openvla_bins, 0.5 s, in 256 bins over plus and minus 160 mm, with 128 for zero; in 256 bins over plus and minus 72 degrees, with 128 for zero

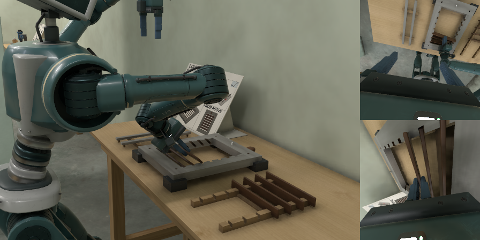R 18 106 1330, 58 58 57, -63 76 -13, 6. L -104 -304 1365, -1 96 29, 48 26 -84, 110. Base. Camera 1344, 1 -96 -29

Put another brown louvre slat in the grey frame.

126 126 126 130 125 128 1 128 128 128 128 128 128 255 128 128 128
